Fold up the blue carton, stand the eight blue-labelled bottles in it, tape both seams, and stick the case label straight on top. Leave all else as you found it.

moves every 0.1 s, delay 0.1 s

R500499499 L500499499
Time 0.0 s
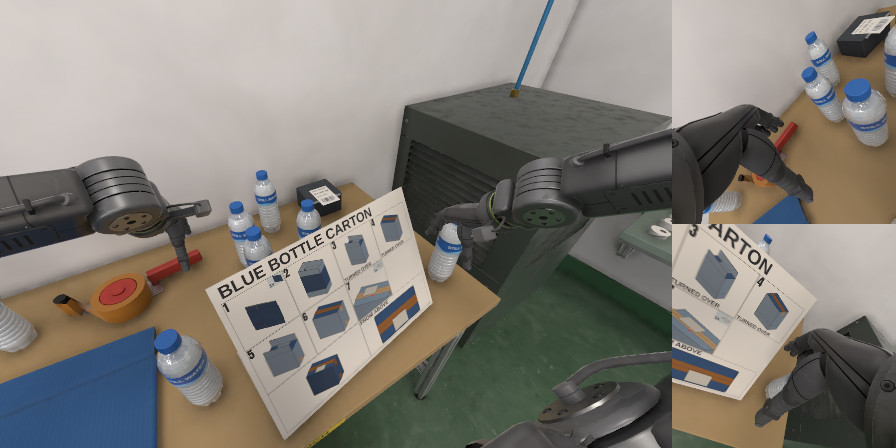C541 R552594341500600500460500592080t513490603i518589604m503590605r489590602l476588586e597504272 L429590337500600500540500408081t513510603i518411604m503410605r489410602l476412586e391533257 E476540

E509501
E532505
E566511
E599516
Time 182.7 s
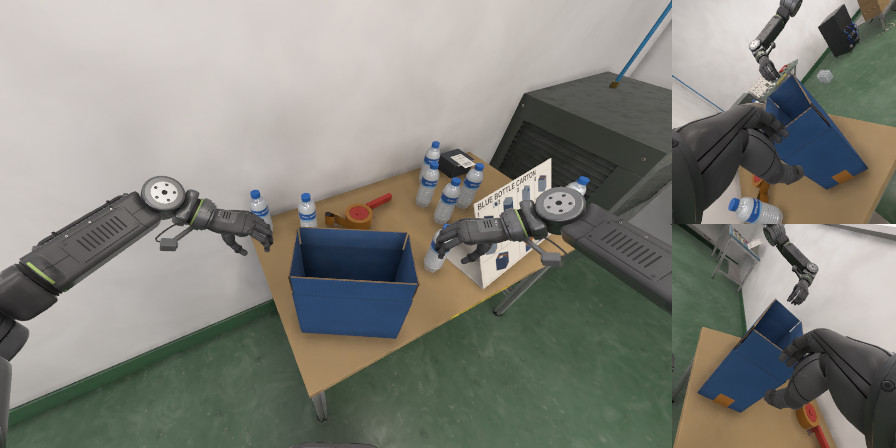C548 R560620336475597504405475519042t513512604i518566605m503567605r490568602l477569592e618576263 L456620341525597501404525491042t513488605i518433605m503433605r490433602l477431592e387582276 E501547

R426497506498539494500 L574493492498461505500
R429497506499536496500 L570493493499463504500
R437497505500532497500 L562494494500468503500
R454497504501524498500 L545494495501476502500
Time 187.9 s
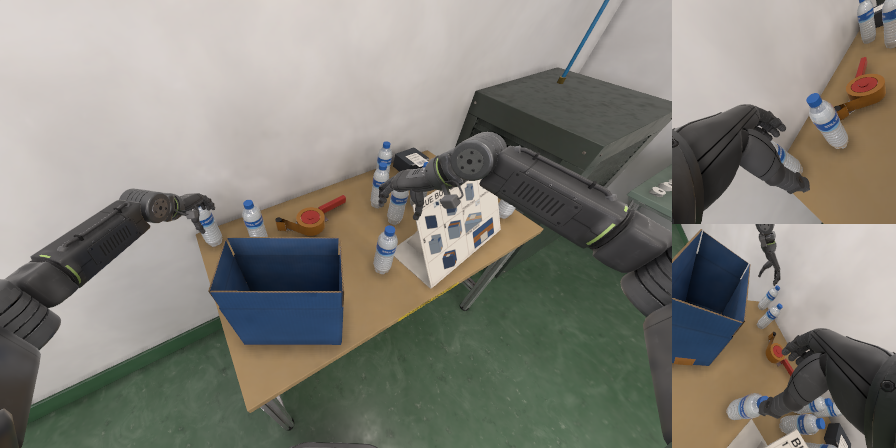C548 R534607359497600507415494553068t513499604i518580605m503579605r490580602l477579590e598571286 L407640383511599513497513401068t513502605i518420605m503421605r490420602l477419590e389584280 E501547

B511439483
B510445485
B509453487
R497499498 B507463489
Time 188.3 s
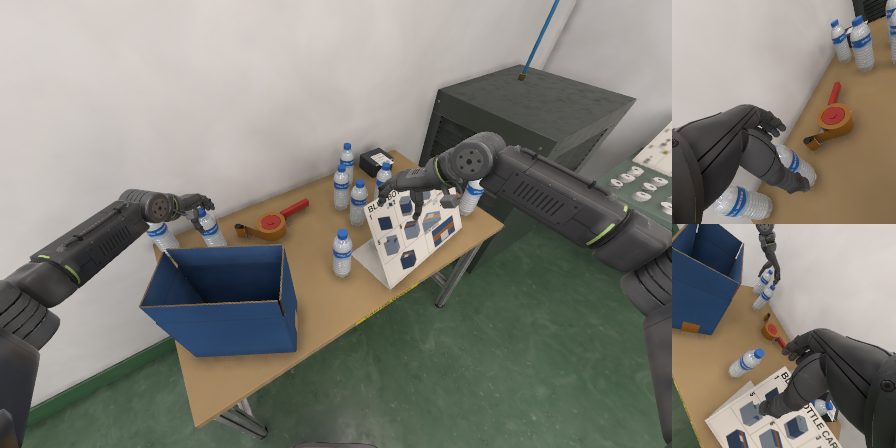C548 R533607359497600507415494553068t513499604i518580605m503579605r490580602l477579590e598571287 L406639383511599513497513401068t513502605i518420605m503421605r490420602l477419590e388584280 E501547

B504474492
B502487496
B502496499
B506498499
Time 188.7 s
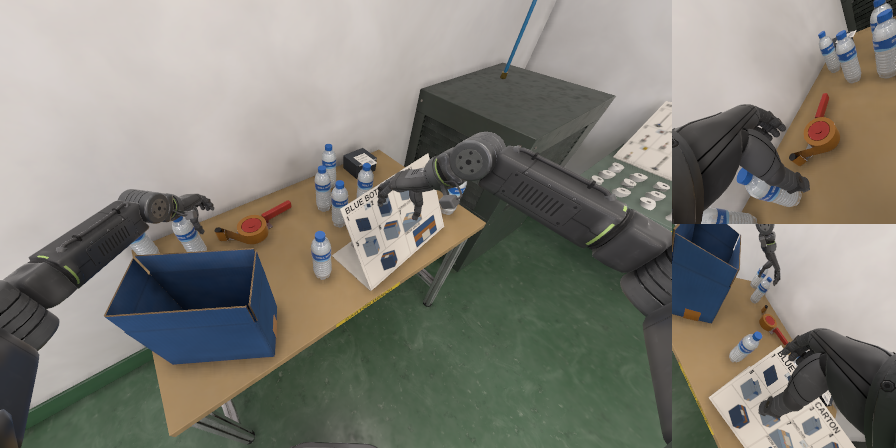C548 R533607358497600507415494553068t513499604i518580605m503579605r490580602l477579590e600571287 L405639383511599513497513401068t513502605i518420605m503421605r490420602l477419590e390584281 E501547

B512495498
B519492496
B525489495
B531486494
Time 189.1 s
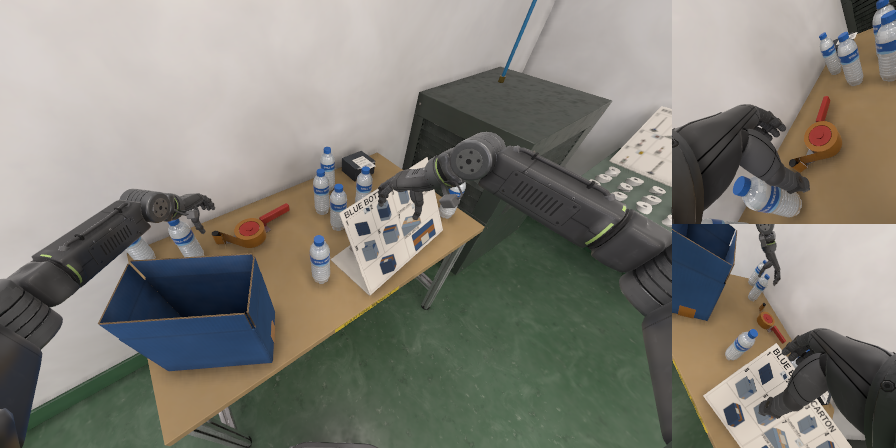C548 R534607359498600507415494553068t513499604i518580605m503579605r490580602l477579590e602571287 L407640384511599513497513401068t513502605i518420605m503421605r490420602l477419590e393585281 E501547

B535483493
B540481492
B544480491
B548479490
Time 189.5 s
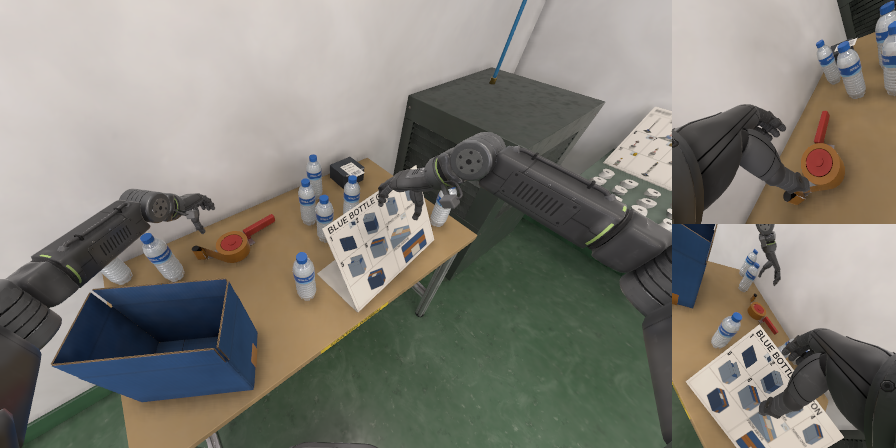C548 R534607359498600507415494553068t513499604i518580605m503579605r490580602l477579590e601571285 L407640383511599513497513401068t513502605i518420605m503421605r490420602l477419590e392584279 E501547

B551477489
B554475489
B555474488
B556474488
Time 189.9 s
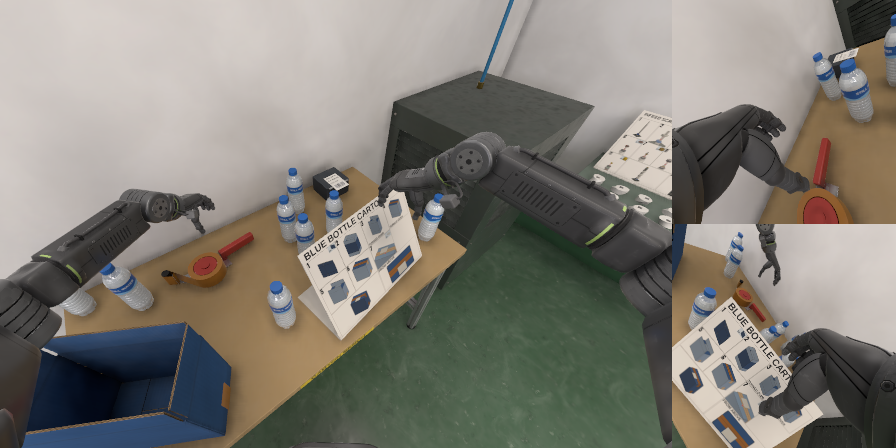C548 R534607359498600507415494553068t513499604i518580605m503579605r490580602l477579590e600571284 L407640383511599513497513401068t513502605i518420605m503421605r490420602l477419590e391584278 E501547

B556474488
B556474489
B555474489
B554475489
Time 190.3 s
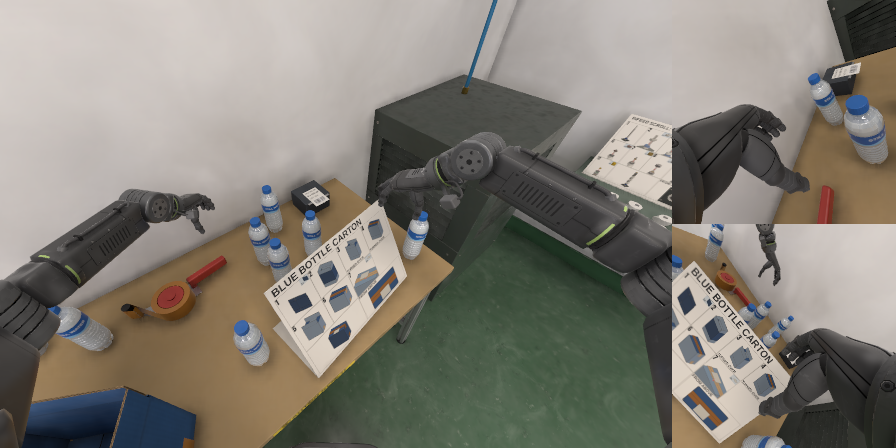C548 R534607359497600507415494553068t513499604i518580605m503579605r490580602l477579590e600571284 L407640383511599513497513401068t513502605i518420605m503421605r490420602l477419590e391584278 E501547

B551477489
B548478490
B544480491
B539482492
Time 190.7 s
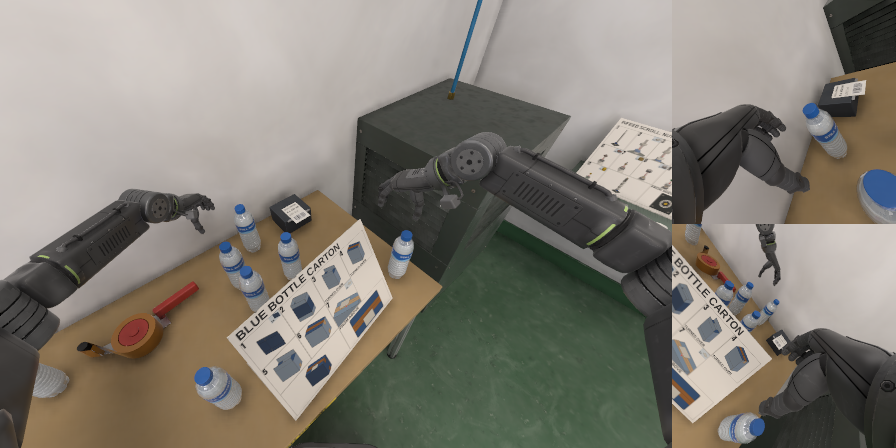C548 R534607358497600507415494553068t513499604i518580605m503579605r490580602l477579590e601571284 L407640383511599513497513401068t513502605i518420605m503421605r490420602l477419590e391584278 E501547

B534484492
B529486494
B524489495
L500499498 B518492496
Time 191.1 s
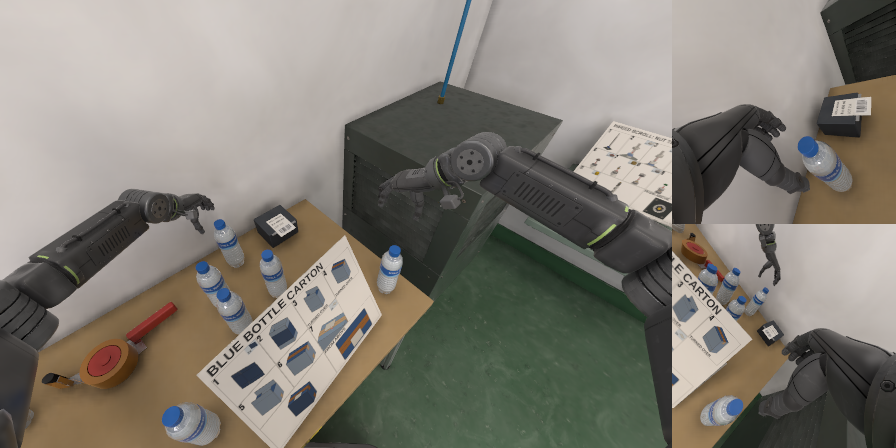C548 R534607358497600507415494553068t513499604i518580605m503579605r490580602l477579590e601571285 L406640383511599513497513401068t513502605i518420605m503421605r490420602l477419590e391584279 E501547

B512495497
hold
hold
hold
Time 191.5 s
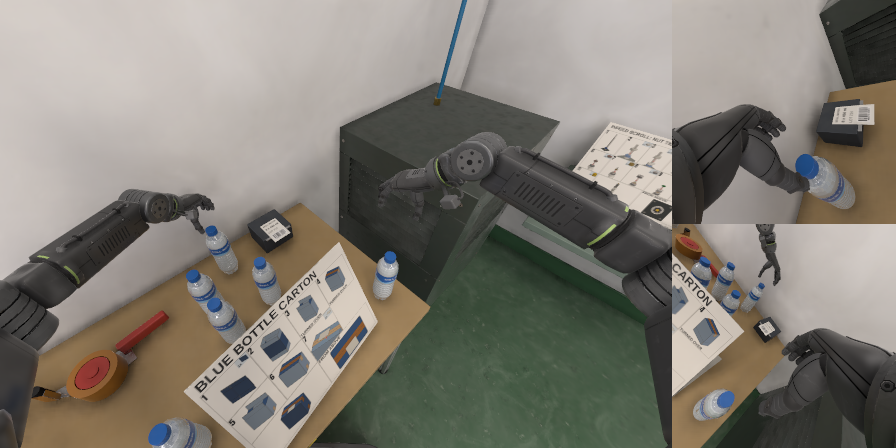C548 R534607358497600507415494553068t513499604i518580605m503579605r490580602l477579590e602571286 L406640382511599513497513401068t513502605i518420605m503421605r490420602l477419590e392584280 E501547

hold
hold
hold
hold
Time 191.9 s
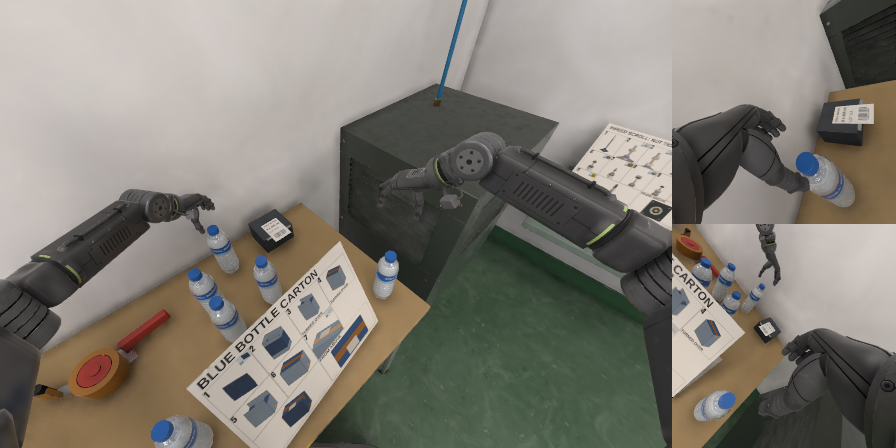C548 R534607359497600507415494553068t513499604i518580605m503579605r490580602l477579590e602571287 L407640383511599513497513401068t513502605i518420605m503421605r490420602l477419590e393584282 E501547

hold
hold
R501511497 L501499497
R501525497 L502499497
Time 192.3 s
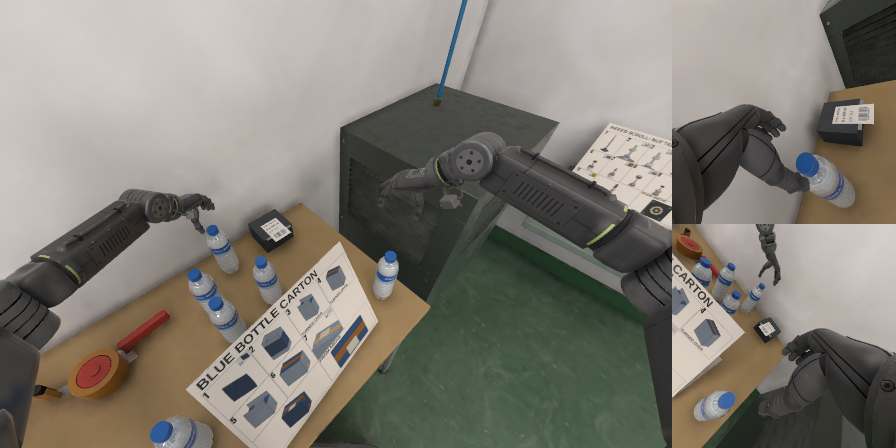C548 R534607359497600507415494553068t513499604i518580605m503579605r490580602l477579590e602571287 L407640383511599513497513401068t513502605i518420605m503421605r490420602l477419590e393584281 E501547

R502543496 L502499497
R503555494 L503498496
R503561493 L503498495
R503560493 L503498494
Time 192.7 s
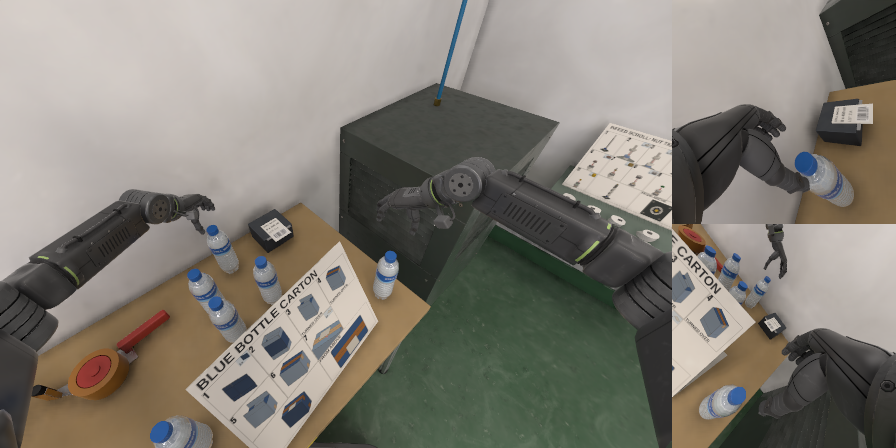C548 R534621358497600507415494553068t513499604i518580605m503579605r490580602l477579590e602576285 L407640382511599513497513401068t513502605i518420605m503421605r490420602l477419590e392584281 E501547

R502551493501501500500 L502499495
R502540495 L502499496
R501524496 L501499497
hold
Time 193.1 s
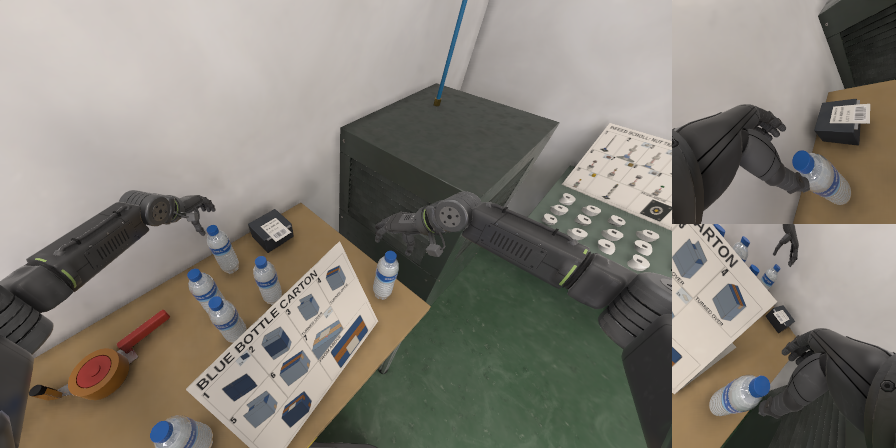C548 R535638356497600508415494553068t513499604i518580605m503579605r490580602l477579590e600584283 L408640381511599513497513401068t513502605i518420605m503421605r490420602l477419590e391584280 E501547

hold
hold
R501500499
Re499497503
hold
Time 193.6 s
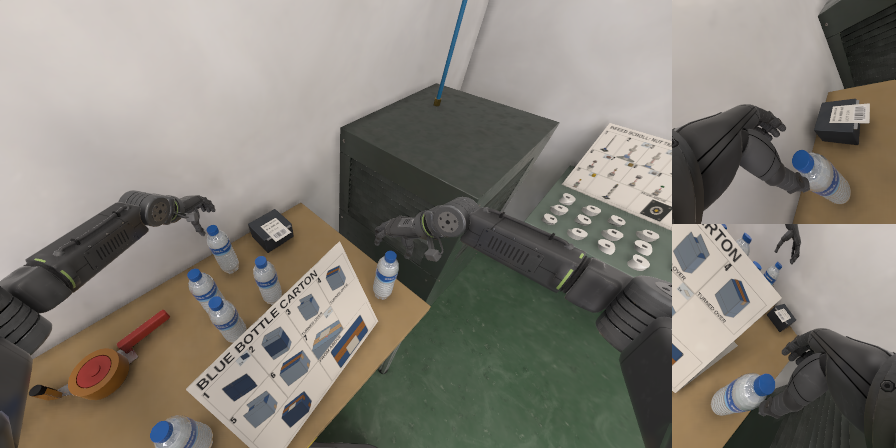C548 R535639356498600508416494553068t513499604i518580605m503579605r490580602l477579590e600585282 L408640381511599513497513401068t513502605i518420605m503421605r490420602l477419590e391584280 E501547

hold
hold
hold
R501508500t500507500i500495500m500494500r500495500l500494501 L500508499t500495500i500507500m500506500r500505500l500505502
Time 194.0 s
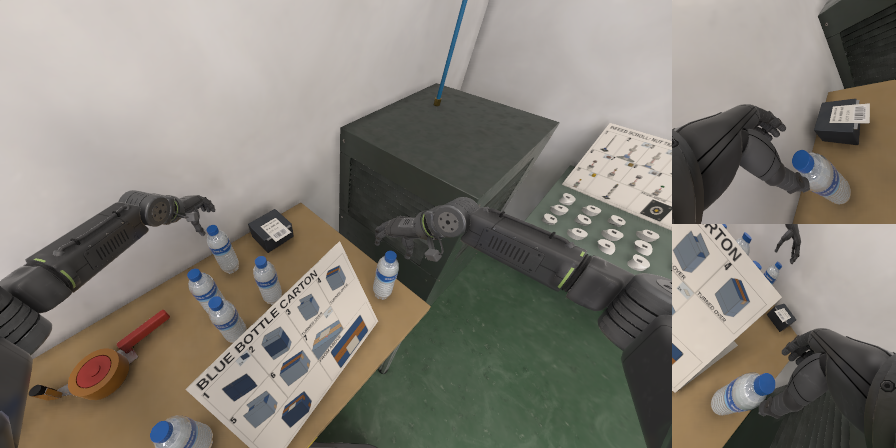C548 R535640356498600508416494553068t513499604i518580605m503579605r490580602l477579590e600584283 L408639381511599513497513401068t513502605i518420605m503421605r490420602l477419590e391584280 E501547

R502517502t500512500i500489500m500489500r500489500l500488501 L500517499t500490500i500512500m500511500r500511500l500510502
R502525502t500513500i500488500m500488500r500488500l500488501 L500525499t500489500i500513500m500512500r500512500l500511502
R501528502t500512500i500489500m500488500r500488500l499492499 L501528499t500489500i500513500m500512500r500512500l500511500
R501527500t500511500i500488500m500488500r500488500l499491499 L501527499t500490500i500512500m500512500r500512500l500511500
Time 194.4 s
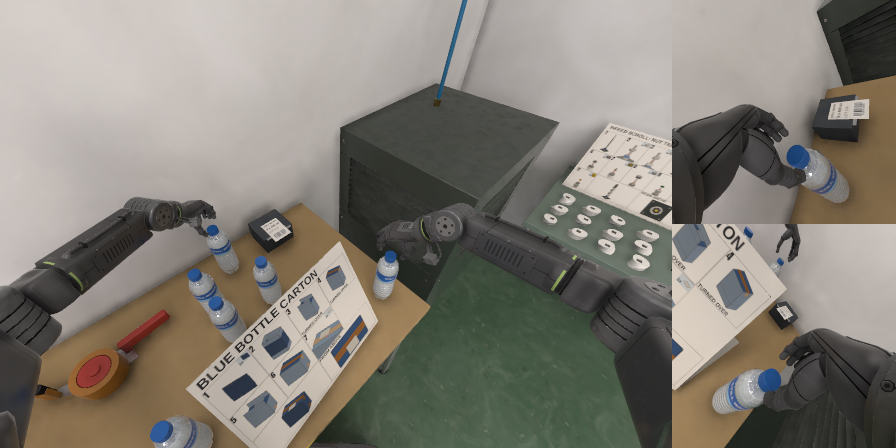C548 R535645357497600508416494553044t513511604i518568605m503568605r490569602l477566592e599586283 L407645381511599513497513401046t513491605i518433605m503432605r490432602l477431592e393586280 E501547

R501525499t500510500i500488500m500488500r500488500l500494500 L501524499t500490500i500511500m500512500r500512500l500511500
R500517499t500509500i500494500m500495500r500495500l500495500 L500516498t500490500i500499500m500505500r500505500l500504500
Rt500499500i500499500m500500499r500494500l500496500 Lt500499500i500501500m500500499r500506500l500505500
Rt501513497i499492498m500497499l500496500 L500503498t501489497i500508498m500503499l500504500
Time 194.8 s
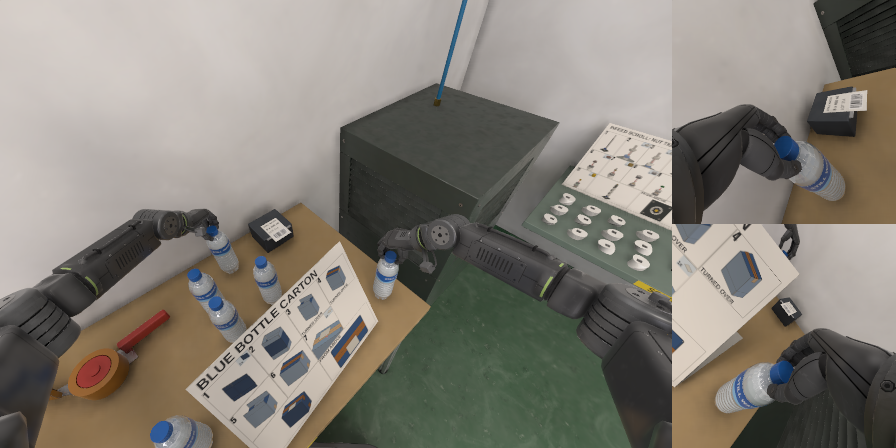C548 R536652357497600508416494553026t512520605i518559606m503558605r490557602l477558592e596590283 L407653381511599513497513401027t513481605i518440605m503442606r490443602l477441592e396590282 E501547

Rt503526490i499485495m500492497 Lt502479493i499517495m500507497
Rt504534484i499480492m501489496 Lt502474490i499518494m501508497
Rt504532485i499481493 Lt502474490i499518494m501509497
Rt504532485i499479492m501486495r500497500l500498500 Lt502473489i499519493
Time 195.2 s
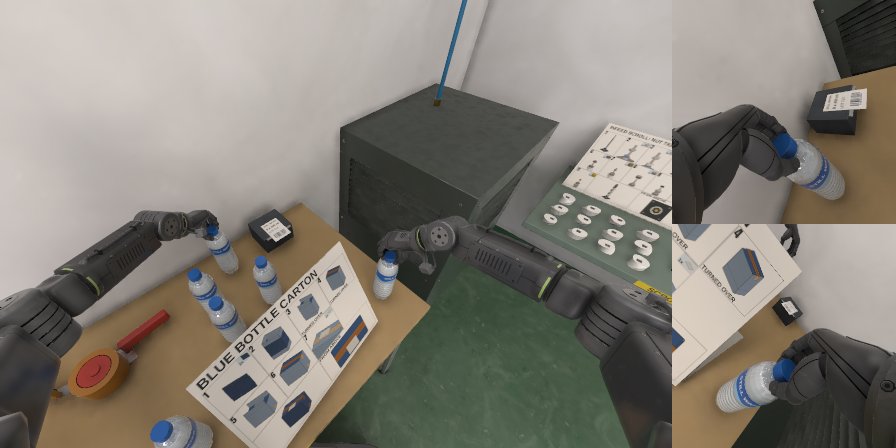C548 R536653357498600508416494553021t513524603i518557605m503558605r490553602l477555592e596590283 L407653381511599512497513401023t513478604i518442605m503443605r490447602l477445592e396590282 E501547

Ri499478492 Li499520493m501510496
Rt504530487i500479493 Lt503475490
Rt503528488i500480493m501487496 Lt502476490i500519493
Rt503526489i499481494m501488496 Lt502477492i500518494m500510497
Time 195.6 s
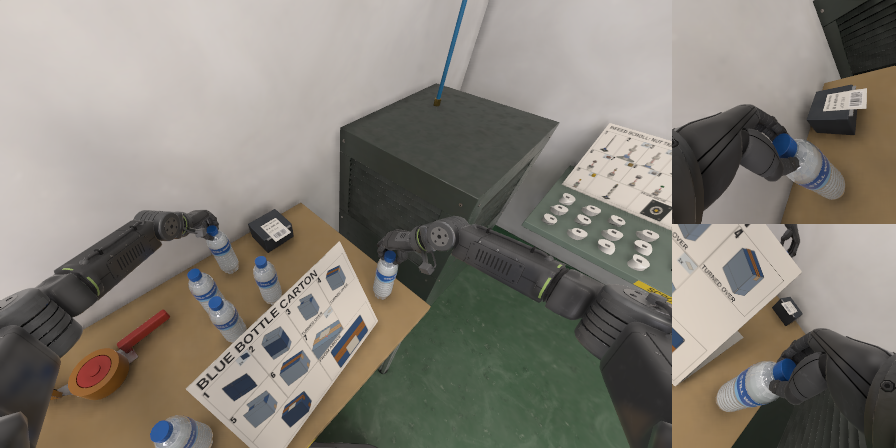C548 R536653357497600508416494553021t513524604i519557605m503558605r490551602l477553592e596590283 L407653381511599512497513401022t513477604i518442605m503442605r490447602l477445592e396590282 E501547

Rt502524491i498484495m501489497
Rt502522492i499485495m501490497 Lt502478492m500509497
Rt501520493i499485496 Lt502479492i498517494
Rt501518494i499486496m501491497 Lt502480493m501508497
Ri499487496 Li498516495
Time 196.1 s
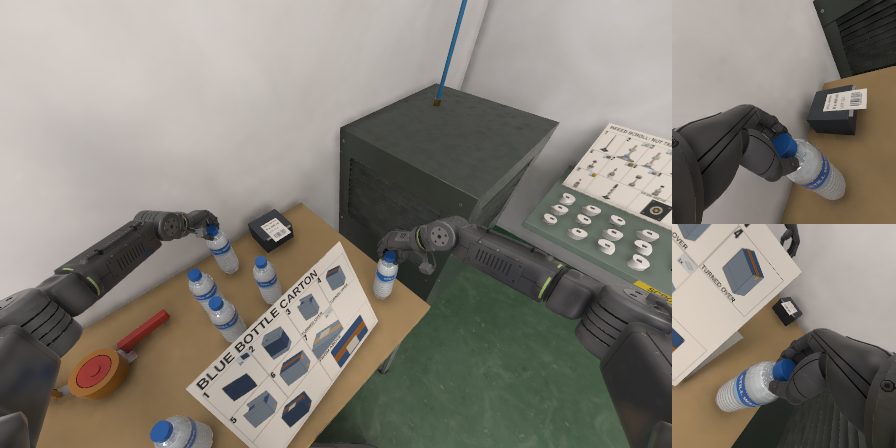C548 R536653357497600508416494553021t513523604i518557605m503557605r490550602l477553592e596590283 L407653381511599513497513401022t513478603i518443605m503443605r490447602l477445592e396590282 E501547

R501493499t501517495m501492498 L501494499t502481494
R501481499t501518494 L501484499
R500463499t501520493m501492497 L501475499
R500445498 L501469498t503478492
R500431497e514470504 L501469497
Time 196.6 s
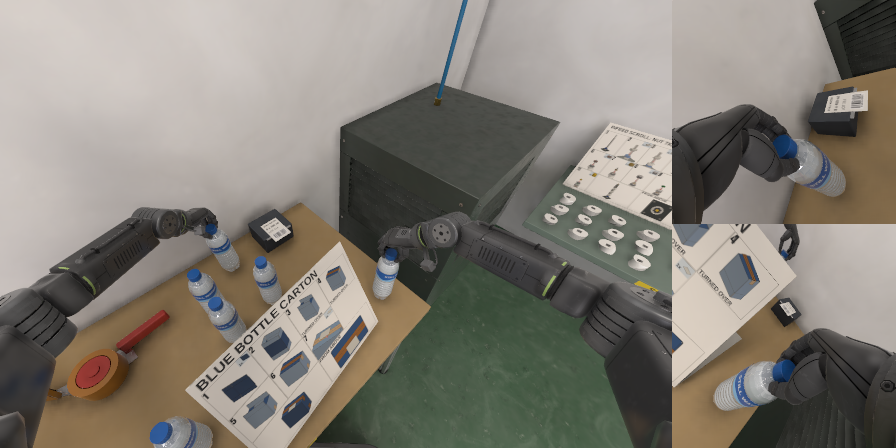C548 R536649357498600508416494553022t513522604i518556605m503557606r490550602l477553592e598588282 L407650381511599512497513401023t512479604i518443605m503444605r490447602l477445592e395589280 E501547

R501421497 L500467497
R501415498 L500467498
R501413499 L501467498
R501414498 L505465494500501500500
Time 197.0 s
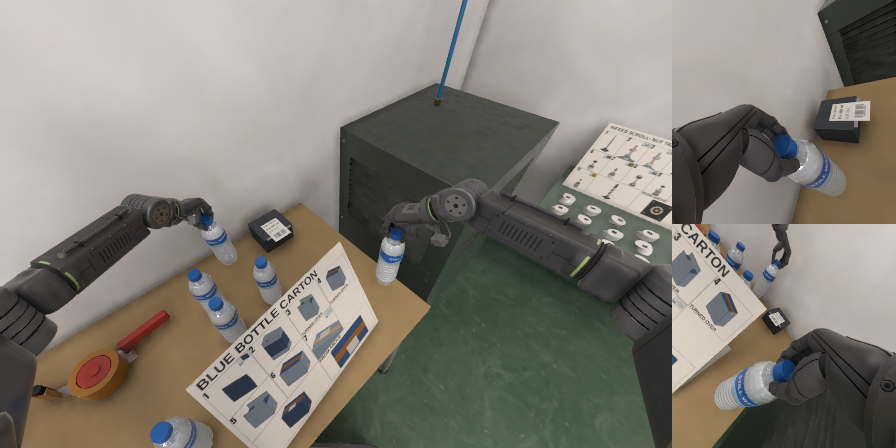C548 R536626357498600508416494553022t512522604i518556605m503557605r490550602l477553592e603578283 L407640381511599513497513401022t513479604i518443605m503444605r490447602l477445592e391585279 E501547

R501417497500501500500 L509458487500503500500
R502427495500502500500e502470507 L517448477500505500500e480477486
R503443494500504500500e502475504 L526440465500507500500
R504458493500505500500e502481502 L533435456500509500500
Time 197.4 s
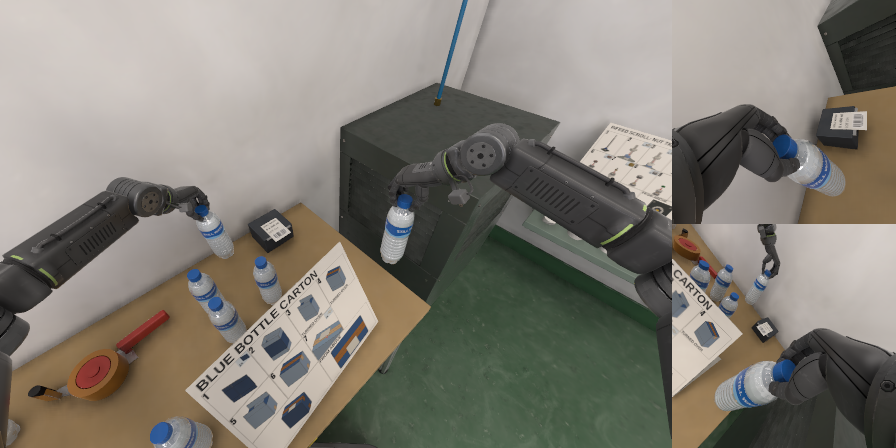C548 R536599356498600508416494554022t512522604i518556605m503557605r490550602l477553592e604568285 L410628378511599512494513401022t513479604i518443605m503444605r490447602l477445592e387580276 E501547

R504467493500505501500e502485501 L537433451500510500500
R504470493500505501500 L539433450500511499500
R504471493500505500500 L539432450499511499500
R503471493500506500500 L538432450499511499500
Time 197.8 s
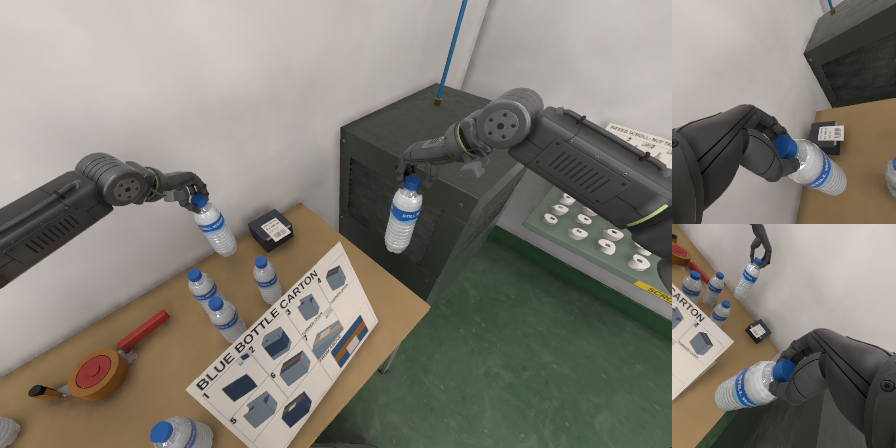C548 R537587355498600508419494559022t512522604i518556605m503557605r490550602l477553592e606562285 L421607364512599512485514402022t513478604i518443605m503444605r490447602l477445592e378570268 E501547

R503471493500506500500 L538432450499511500500
R504472493500506500500 L537433450499510500500
R504472493500505500500 L536435452499510500500
R504475494500505500500t502521493i499486496m501491497 L533442457499509499500
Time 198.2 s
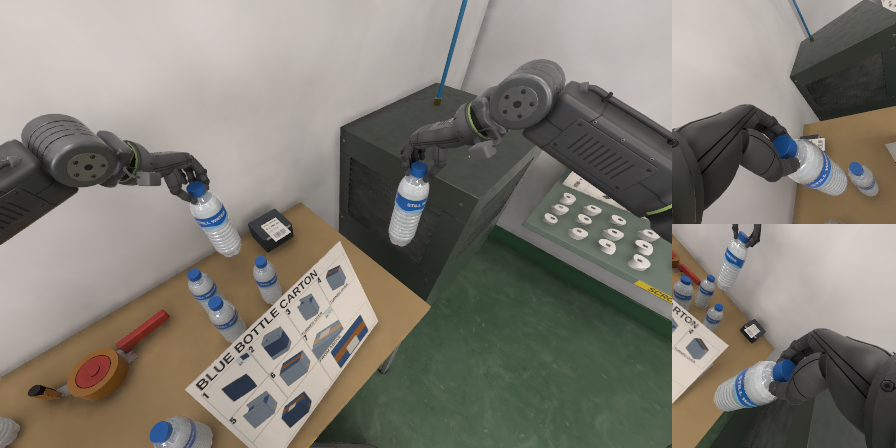C548 R538578353499600508423494564022t512522604i518556605m503557605r490550602l477553592e606558285 L433585348513599510473514405022t513478604i518443605m503444605r490447602l477445592e375563264 E501547

R503479495500504500500 L528452464500508499500
R502485496 L520465474500506499500
L511479484t502479493
hold
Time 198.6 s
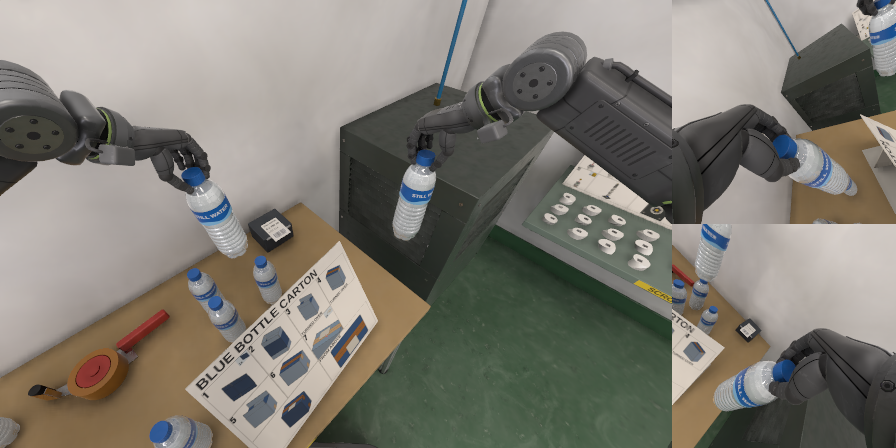C548 R539571352499600508427494568022t512522604i518556605m503557605r490550602l477553592e606555285 L442569336514599509465514407022t513478604i518443605m503444605r490447602l477445592e375559265 E501547

Rt502519494i499487496
hold
hold
hold
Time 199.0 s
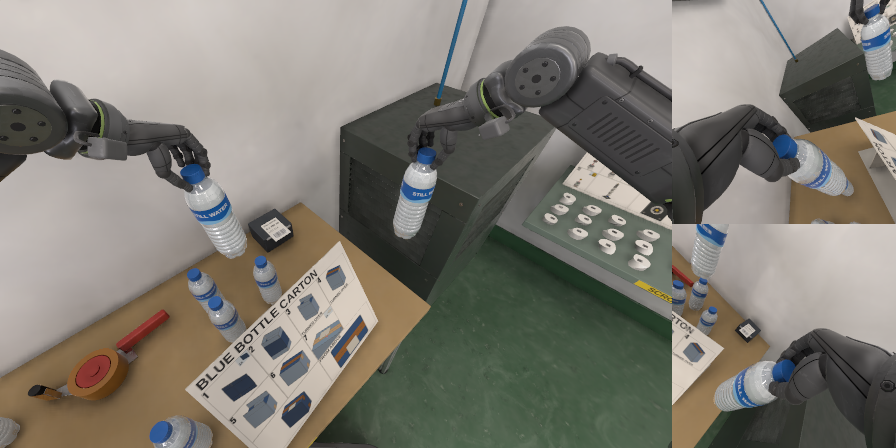C548 R539571352499600508427494568022t512522604i518556605m503557605r490550602l477553592e607555285 L443567335515599509464513408022t513478604i518443605m503444605r490447602l477445592e376559265 E501547

hold
R501498497
L500498497
hold
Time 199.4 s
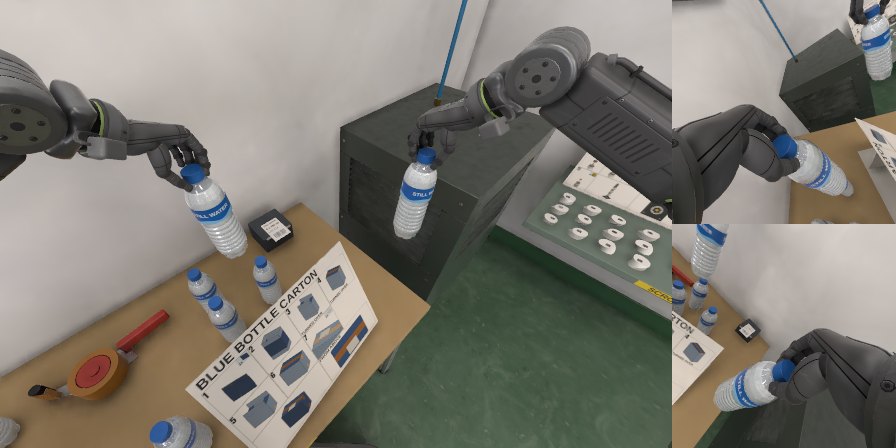C548 R539571352499600508427494568022t513522604i518556605m503557605r490550602l477553592e607555285 L443567335515599509464513408022t513478604i518443605m503444605r490447602l477445592e375559265 E501547

hold
hold
B500500501
B497504509
B490510523
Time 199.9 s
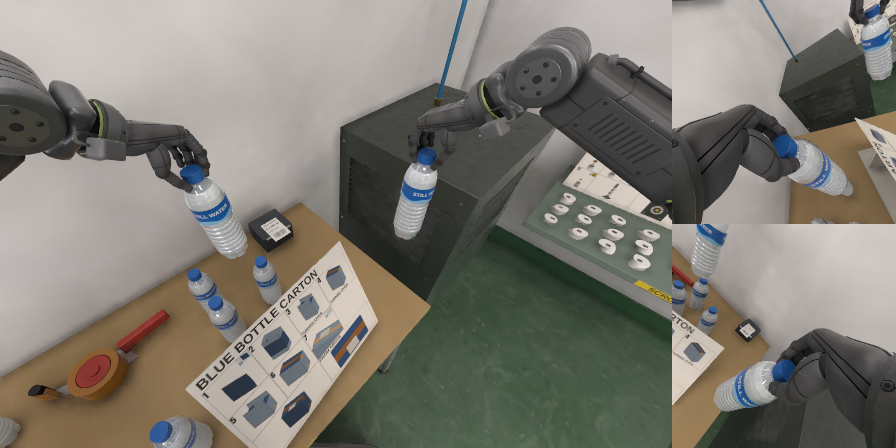C548 R539571352499600508427494568022t513522604i518556605m503557605r490550602l477553592e607555285 L443567334515599509464513408022t513478604i518443605m503444605r490447602l477445592e375559265 E501547

Rt502518494i499488496 L498498497500500500500 B483517539
B478522553
B474526564
R496496496 B471528569
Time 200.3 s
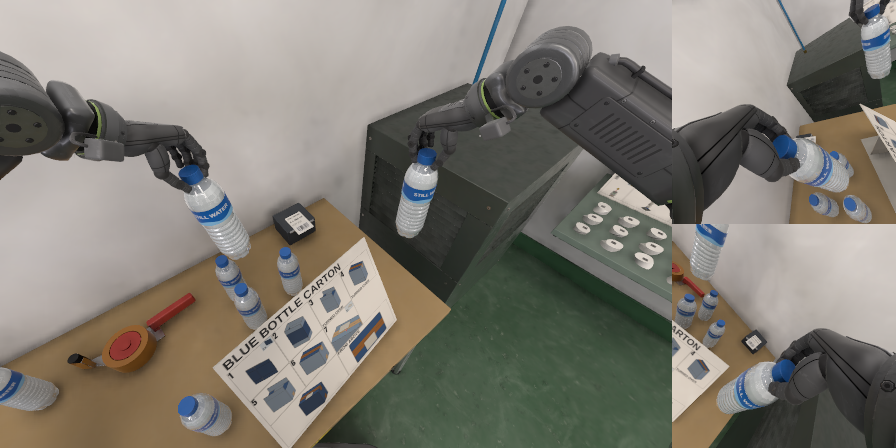C548 R538571351499600508427494568022t512522604i518556605m503557605r490550602l477553592e605555283 L443567334514599508464513408022t513478604i518443605m503444605r490447602l477445592e373559264 E501547

L500498498 B470528570
B472526566
Rt502520494 B476523557
B482519544
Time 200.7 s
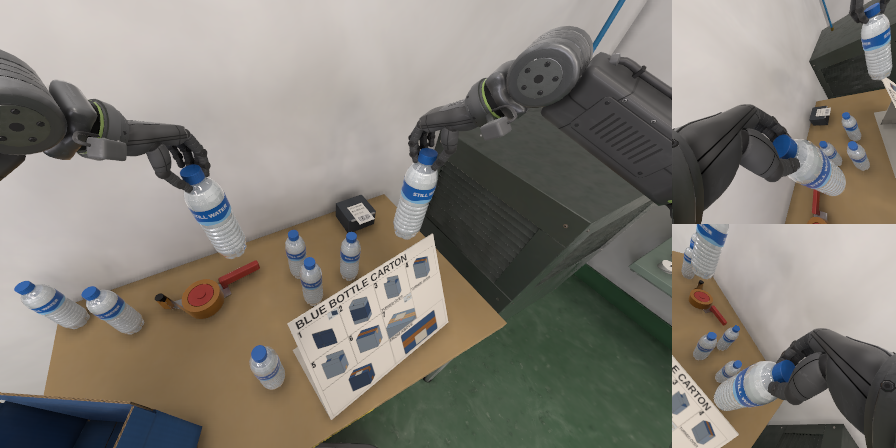C548 R539570352500600508427494568022t513522604i518556605m503557605r490550602l477553592e608555284 L443567334515599508464513408022t513478604i518443605m503444605r490447602l477445592e377559265 E501547

B488512529
B495506514
B496508512
B493518523
